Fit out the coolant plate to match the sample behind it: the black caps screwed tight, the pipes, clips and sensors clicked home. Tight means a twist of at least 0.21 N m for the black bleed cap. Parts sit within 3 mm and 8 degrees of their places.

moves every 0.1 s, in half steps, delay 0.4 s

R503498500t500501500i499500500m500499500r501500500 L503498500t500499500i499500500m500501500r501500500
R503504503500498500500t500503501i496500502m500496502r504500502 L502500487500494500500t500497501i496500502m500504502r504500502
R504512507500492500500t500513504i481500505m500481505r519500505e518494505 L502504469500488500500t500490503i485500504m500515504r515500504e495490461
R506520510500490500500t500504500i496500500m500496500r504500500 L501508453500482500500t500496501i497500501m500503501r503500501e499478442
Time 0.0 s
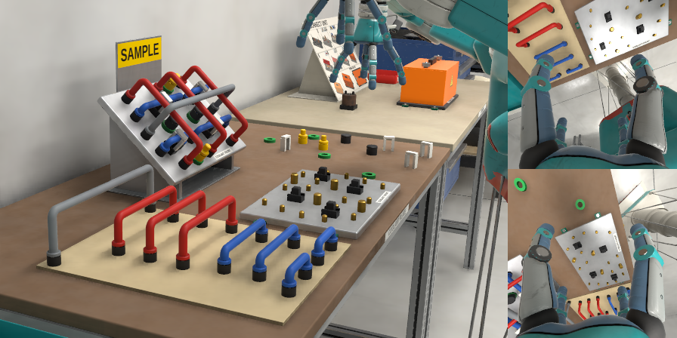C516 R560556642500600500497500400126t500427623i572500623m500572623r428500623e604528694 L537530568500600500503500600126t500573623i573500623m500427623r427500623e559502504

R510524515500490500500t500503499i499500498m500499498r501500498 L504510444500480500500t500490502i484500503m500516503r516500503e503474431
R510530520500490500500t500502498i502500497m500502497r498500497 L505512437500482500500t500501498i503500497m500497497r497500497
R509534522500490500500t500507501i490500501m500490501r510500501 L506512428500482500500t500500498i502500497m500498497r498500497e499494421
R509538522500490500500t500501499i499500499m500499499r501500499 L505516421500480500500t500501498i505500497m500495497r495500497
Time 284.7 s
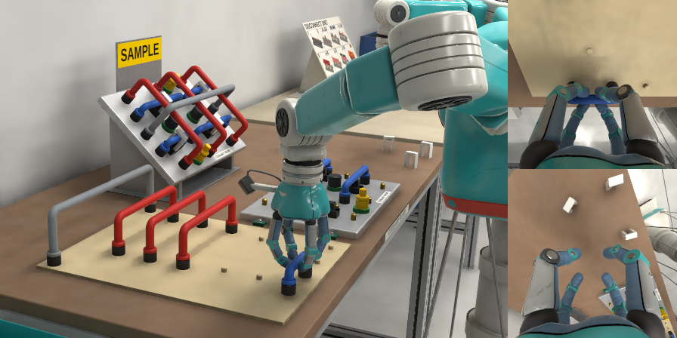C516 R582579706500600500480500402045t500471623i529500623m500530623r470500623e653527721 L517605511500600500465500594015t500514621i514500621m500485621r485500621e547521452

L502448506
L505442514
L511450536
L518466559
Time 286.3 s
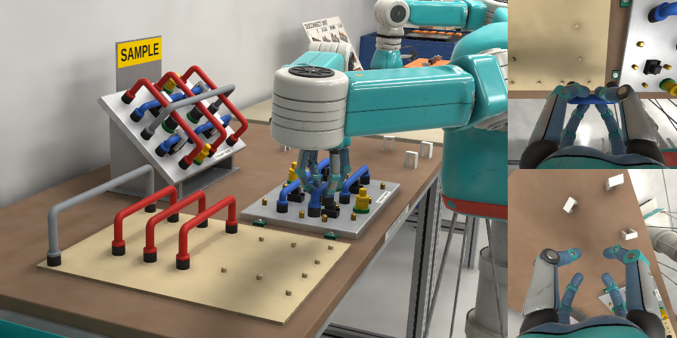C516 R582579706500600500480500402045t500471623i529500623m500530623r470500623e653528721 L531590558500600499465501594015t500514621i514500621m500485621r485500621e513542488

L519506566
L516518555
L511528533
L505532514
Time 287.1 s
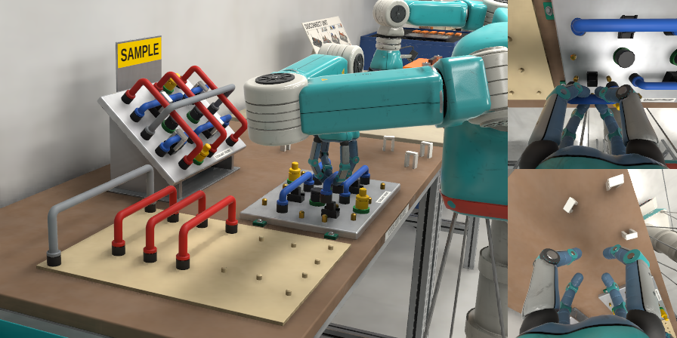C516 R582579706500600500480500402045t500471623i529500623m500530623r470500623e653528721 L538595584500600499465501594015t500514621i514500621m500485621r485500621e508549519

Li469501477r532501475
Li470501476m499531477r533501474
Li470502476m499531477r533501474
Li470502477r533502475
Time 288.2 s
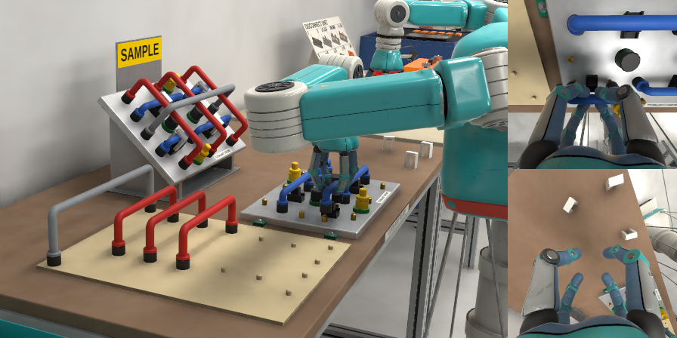C516 R582579706500600500480500402045t500471623i529500623m500530623r470500623e653528721 L538599584500600500465500594015t500514621i514500621m500485621r485500621e508552518

L501504499i470502477m499531477r533502474
L501502499i470502477m499531477r533502474
L501502499t500477484i470502477m499531477r533502474
L501502499i470502477m499531477r533502474
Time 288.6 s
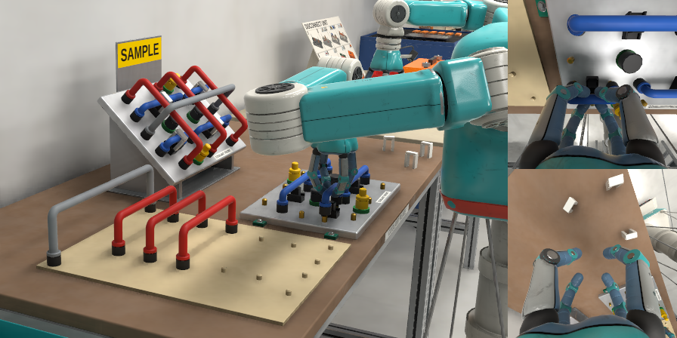C516 R582579706500600500480500402045t500471623i529500623m500530623r470500623e653528721 L537600584500600500464500593015t500514621i514500621m500485621r485500621e508552518

Li470502477m499531477r533502474
Li470502477m499531477r533502474
Li470502477m499531477r533502474
Li470502477m499531477r533502474
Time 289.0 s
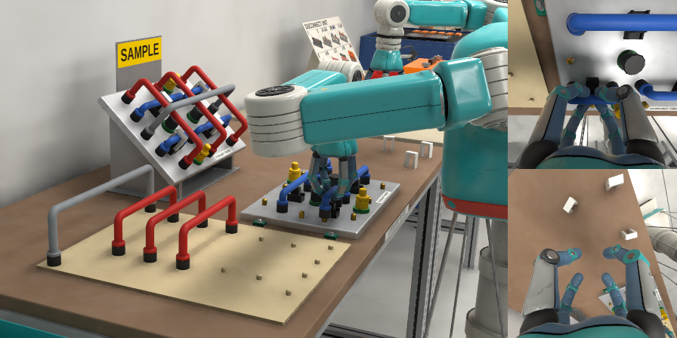C516 R582579706500600500480500402045t500471623i529500623m500530623r470500623e653528721 L537601584500600500464500593015t500514621i514500621m500485621r485500621e508553518

L501498499i470502477m499531478r533502474
Li470502477m499531478r533502474
L501500499i470502477m499531478r533502474
Li470502477m499531477r533502474
L500500500i470502477m499531477r533502474
L500500500i470502477m499531477r533502474
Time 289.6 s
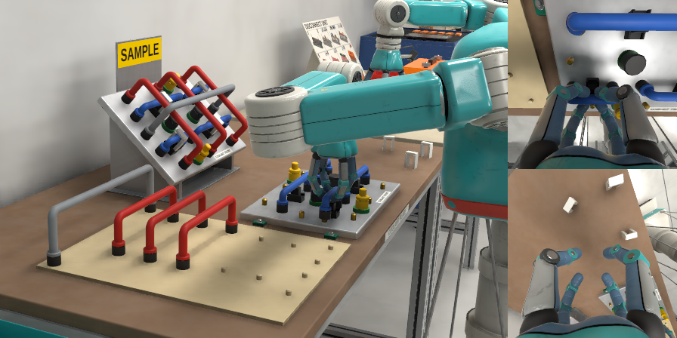C516 R582579706500600500480500402045t500471623i529500623m500530623r470500623e653528721 L538602584500600500464500593015t500514621i514500621m500485621r485500621e508553518

L501500499i470502477m499531477r533502474
L503500500i470502477m499531477r533502474
L501500501i470502477m499531477r533502474
L500502500i470502477m499531477r533502474
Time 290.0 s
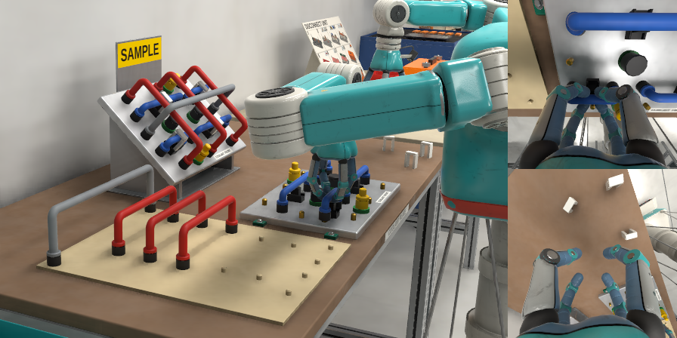C516 R582579706500600500480500402045t500471623i529500623m500530623r470500623e653528721 L537602584500600500464500593015t500514621i514500621m500485621r485500621e509554518

L501502499i470502477m499531477r533502474
L501502499i470502477m499531477r533502474
Li470502478m499531478r533502474
L500504500i470502478m499531478r533502474
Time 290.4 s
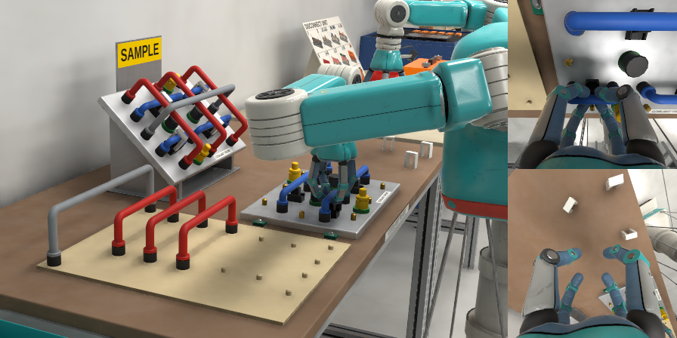C516 R582579706500600500480500402045t500471623i529500623m500530623r470500623e653528721 L537603584500600500464500593015t500514621i514500621m500485621r485500621e509554518

Li470502478m499531477r533502474
L499504501i470502478m499531478r533502474
Li470502478m499531478r533502474
Li470502478m499531477r533502474
Li470502478m499531477r533502474
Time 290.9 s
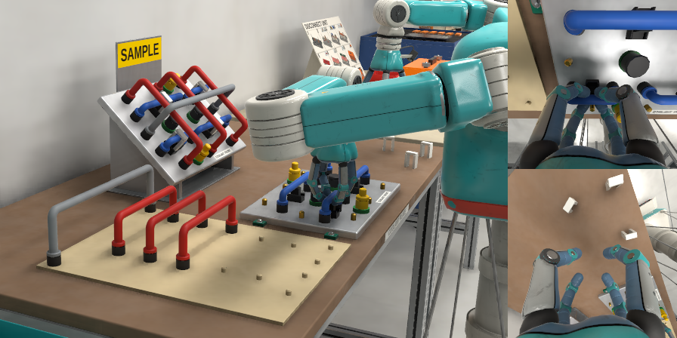C516 R582579706500600500480500402045t500471623i529500623m500530623r470500623e653528721 L538604584500600500464500593014t500513621i514500621m500485621r485500621e509554518

Li471503478m499531477r533502474
L499500501i471503478m499531477r533502474
L499498501t500477483i471503478m498531477r533502474
L500496500t500477484i470503478m498531477r533502474
L500494500i471503478m498531477r533502474
L500492500i470503478m498531477r533502474
L500490500i470503478m498531477r533502474
Li470503478m498531477r533502474
Li470503477m498531477r533502473
Li470503477m498531477r533503473
Li470503477m498531477r533503473
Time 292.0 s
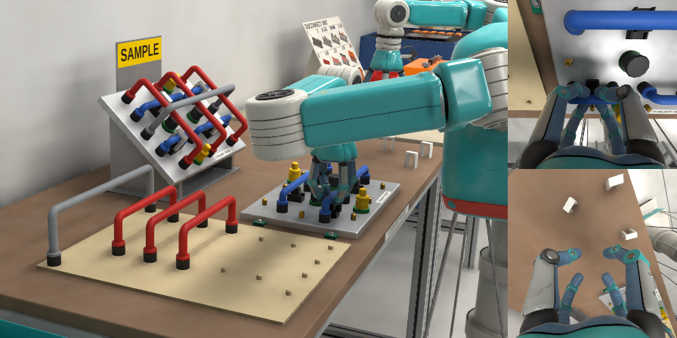C516 R582579706500600500480500402045t500471623i529500623m500530623r470500623e653528721 L538603584500600499464501593015t500514621i514500621m500485621r485500621e509554518

Li470503477m498531477r533503473
Li470503477m498531477r533503473
L501498499i470503477m498531477r533503473
Li470503477m498531477r533503473
Li470503478m498531478r533503474
Li470503478m498530478r533503474
Lt500480487i474502482m498527482r529502479
Lt500491495i488501494m499512494r514501493
Lt500501500i500500501m500500501r500500501
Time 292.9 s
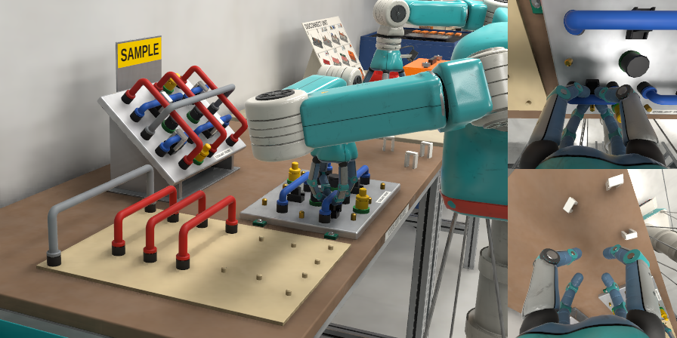C516 R582579706500600500480500402045t500471623i529500623m500530623r470500623e653528721 L538603584500600500464500593015t500514621i514500621m500485621r485500621e509554518

Lt500502500i502500500m500498500r498500500
Lt500502500i502500500m500498500r498500500
Lt500503499i503500499m500497499r497500499
Lt500508500i509500500m500492500r492500500
Lt500511501i511500501m500490501r490500500
Lt500508502r491500501
Li504500501m500496501r496500501
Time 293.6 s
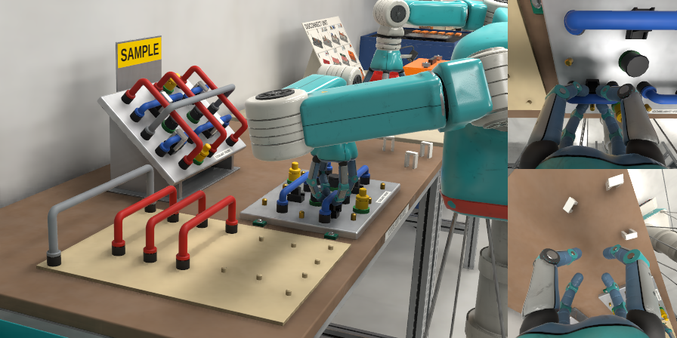C516 R582579706500600500480500402045t500471623i529500623m500530623r470500623e653528721 L538603584500600500464500593020t500516621i516500622m500483622r483500622e509554518

Lt500500501i501500501m500499501
hold
hold
hold
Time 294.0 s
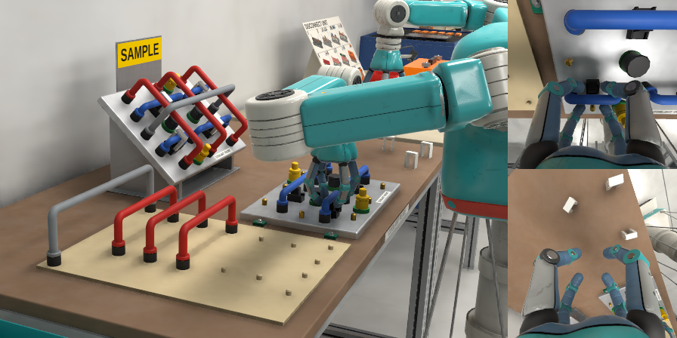C516 R582579706500600500480500402045t500471623i529500623m500530623r470500623e653528721 L538603584500600500464500593040t500527622i526500622m500474622r473500622e509554518

R507500507500510500500 L501474501
R510506518500522500500 L501450501
R514510525500526500500 L500436500
R515510529500526500500i499500500m500499500 L496432498
R516512534500526500500 L481434487
R517514538500526500500 L463442474t500501500
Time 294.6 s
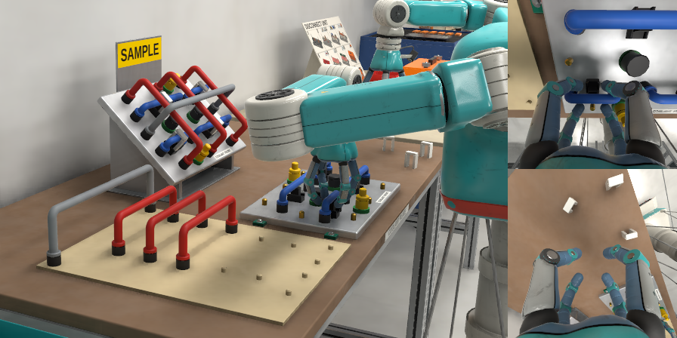C516 R582579707500600500477500403045t500471623i529500623m500530623r470500623e654527721 L538602584500600500464500593039t500526623i527500623m500473623r473500623e509553518

R519514539500526500500 L444460458
R517516541501528501500m500499500 L431476449
R517520541501526501500r501500500 L425486446500502500500
R517522541500526500500 L425488446
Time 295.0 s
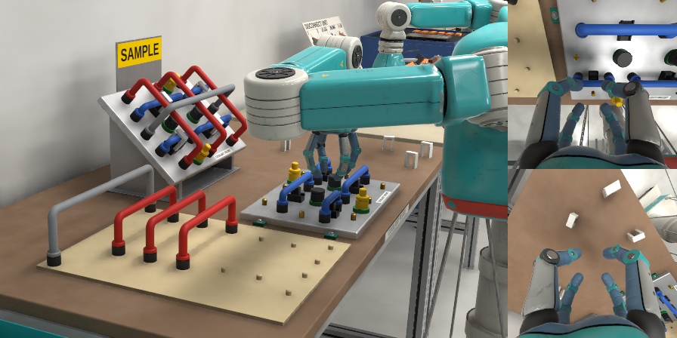C516 R586583714500600500457500410045t500471623i529500623m500529623r470500623e659526720 L535587582500600500464500593039t500526623i527500623m500473623r473500623e507544515

R515526532500526500500 L425488446
R511532525500526500500m500499500 L425488446
R507538517500526500500t500501500m500501500 L427490447
R502540509500524500500m500501500 L430490447i501500500m500499500r499500500
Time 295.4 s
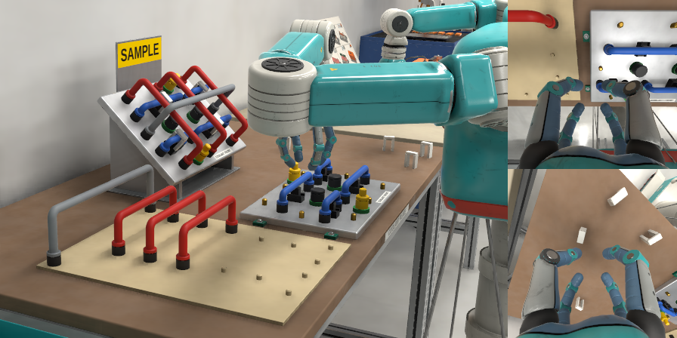C516 R590587723500600500440500420044t500471623i529500623m500528623r471500623e662525719 L520583572500600500465500594040t500527623i527500623m500473623r473500623e509541500

R503538503500514500500m500501500 L431488449
R504532499i499500500m500499500 L436486452
R504528499m500499500r501500500 L444488458
R501522499 L450490464
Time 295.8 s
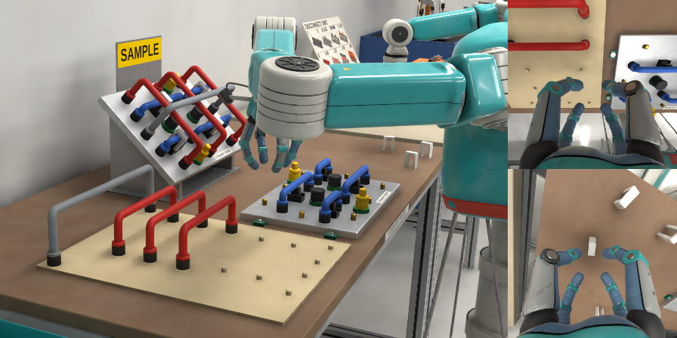C516 R592595728500600500425500433043t500471623i528500623m500528623r471500623e662527720 L503581561500600500465500594040t500527623i527500623m500473623r473500623e513538489

R500514500 L457492469
R501506499 L465492472
R501500499 L476494481
R501498499 L485496489
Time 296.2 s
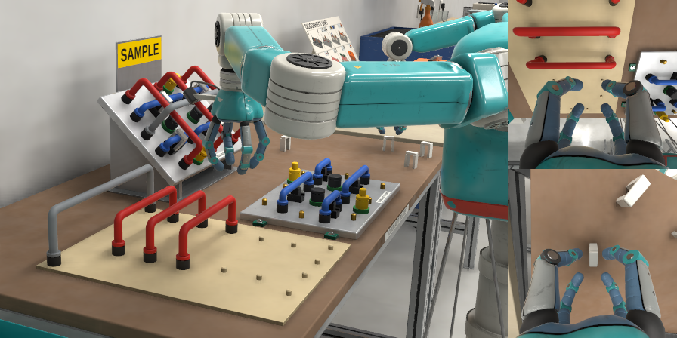C516 R592603728500600500423500436043t500472623i528500623m500528623r472500623e661530720 L490579551500600500465500594041t500527623i528500623m500472623r472500623e515537484

L493498495
hold
hold
R503496500
